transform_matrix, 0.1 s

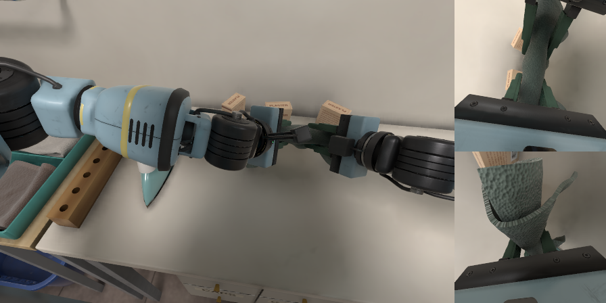R 579 -126 933, 67 56 -48, -58 0 -82, 33. L 579 -61 933, 70 -50 -51, -59 0 -81, 34. Base. Head 9 49. Camera 201 12 1282, 65 10 -75, 15 -99 0
right matrix: 0.461 -0.578 0.674 0.579 -0.826 -0.001 0.564 -0.126 -0.325 -0.816 -0.478 0.933; gripper: 0.033
left matrix: -0.403 -0.585 0.704 0.579 -0.867 -0.001 -0.498 -0.061 0.292 -0.811 -0.507 0.933; gripper: 0.034
base: 0.000 0.000 0.000
head: 0.152 0.849

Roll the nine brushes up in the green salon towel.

right matrix: 0.461 -0.577 0.674 0.576 -0.826 -0.001 0.564 -0.126 -0.325 -0.817 -0.477 0.933; gripper: 0.032
left matrix: -0.403 -0.584 0.704 0.576 -0.867 -0.001 -0.498 -0.061 0.292 -0.812 -0.506 0.933; gripper: 0.032
head: 0.154 0.849
